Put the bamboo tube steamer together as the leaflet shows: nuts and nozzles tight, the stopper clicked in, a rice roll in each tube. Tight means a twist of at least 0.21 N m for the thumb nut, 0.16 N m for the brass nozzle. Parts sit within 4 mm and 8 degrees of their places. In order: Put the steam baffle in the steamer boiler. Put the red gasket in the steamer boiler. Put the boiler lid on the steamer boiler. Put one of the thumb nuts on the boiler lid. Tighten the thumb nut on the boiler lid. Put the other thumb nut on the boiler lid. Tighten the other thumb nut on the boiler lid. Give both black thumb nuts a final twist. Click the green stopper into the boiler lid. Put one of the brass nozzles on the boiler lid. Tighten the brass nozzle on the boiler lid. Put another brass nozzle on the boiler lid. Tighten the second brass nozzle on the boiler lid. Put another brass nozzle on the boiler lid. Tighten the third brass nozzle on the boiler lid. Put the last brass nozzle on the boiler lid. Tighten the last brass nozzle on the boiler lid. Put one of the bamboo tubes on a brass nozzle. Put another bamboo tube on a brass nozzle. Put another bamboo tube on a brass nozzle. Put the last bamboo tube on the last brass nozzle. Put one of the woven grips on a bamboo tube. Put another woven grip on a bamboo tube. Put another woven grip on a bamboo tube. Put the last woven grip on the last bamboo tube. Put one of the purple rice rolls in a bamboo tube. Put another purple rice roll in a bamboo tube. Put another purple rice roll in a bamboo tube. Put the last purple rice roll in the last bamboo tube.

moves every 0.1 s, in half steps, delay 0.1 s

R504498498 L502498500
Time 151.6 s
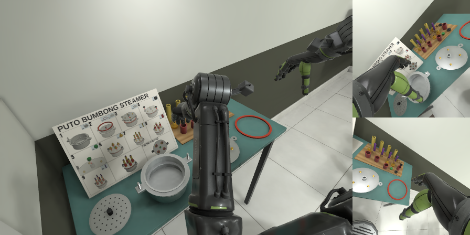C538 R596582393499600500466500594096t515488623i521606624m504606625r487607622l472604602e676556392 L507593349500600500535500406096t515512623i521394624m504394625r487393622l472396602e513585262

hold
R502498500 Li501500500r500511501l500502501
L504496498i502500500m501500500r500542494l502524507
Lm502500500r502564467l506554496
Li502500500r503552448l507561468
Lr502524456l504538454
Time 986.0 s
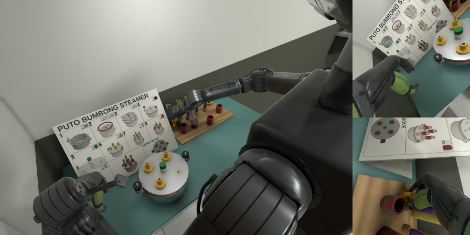C538 R488654432497592540400500494004t515533624i516561624m506544571r490540562l479539556e587593424 L438625315500600500536500407041t515481624i523425625m506425625r490460566l478461560e484634266

Rt500507498i501493499m500500497l500500498
Rt500509498i501492498m500500497r500500497l500500498
Rt501509498m500500497r500501497l500500498
Rt501510497i502491497m500500497l500501498
Rm500500497r500501498l500501498
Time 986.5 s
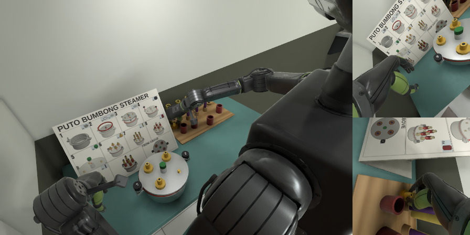C538 R488654432497592540400500494004t515533624i516560625m507544567r490540559l479540554e587593424 L438625315500600500536500407041t515481624i523425625m506425625r490460566l478461560e484634266

Rr500501498
Rm500501498l500501499
hold
Rr499501499l500501499
R504494500
R504488500
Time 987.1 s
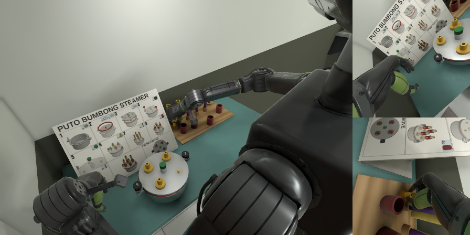C538 R488654432497592540400500494004t516533624i516560625m507545563r490542556l478541551e587593424 L438625315500600500536500407041t515481624i523425625m506425625r490460566l478461560e484634266

R502480500
R502476500
R502476500
R502476498
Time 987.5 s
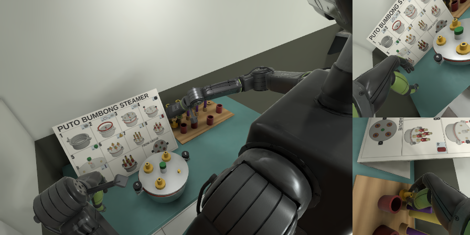C538 R488651432497592540400500494004t516533624i516560625m507545563r490542556l478542551e587591425 L438625315500600500536500407041t515481624i523425625m506425625r490460566l478461560e484634266

R502476498
R504476500
R502474500
R502476500
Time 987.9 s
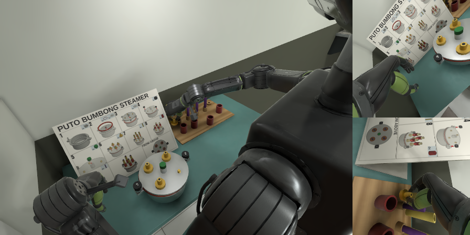C538 R488646432497592540400500494004t516533624i516560625m507545563r490542556l478542551e588589425 L438625315500600500536500407041t515481624i523425625m506425625r490460566l478461560e484634266

hold
hold
R502498498
hold
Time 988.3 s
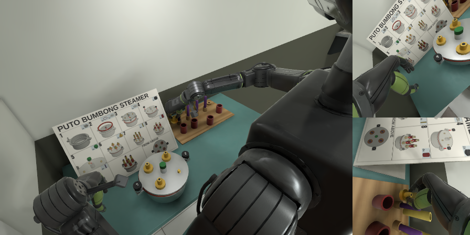C538 R488644432497592540400500494004t516533624i516560625m507545563r490542556l478542551e588588426 L438625315500600500536500407041t515481624i523425625m506425625r490460566l478461560e484634266

hold
R502490498
R504484496e500488504
R506478496
R510476492
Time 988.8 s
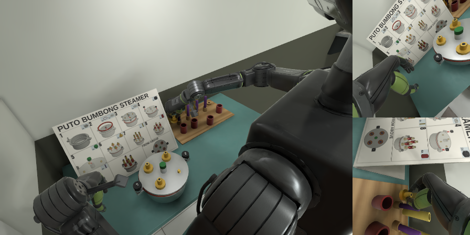C538 R488642432497592540400500494004t516533624i516560625m507545563r490542556l478542551e588587426 L438626315500600500536500407041t515481624i523425625m506425625r490460566l478461560e484634266

R511470487
R515466485
R523460479
R531456471
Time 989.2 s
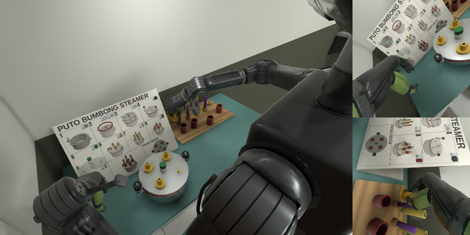C538 R490637430497592540400500494004t516533624i516560625m507545563r490542556l478542551e590584427 L438625315500600500536500407041t515481624i523425625m506425625r490460566l478461560e484634266

R534456466
R532458462500498500500
R528462451500494500500
R523466435500488500500e504482504
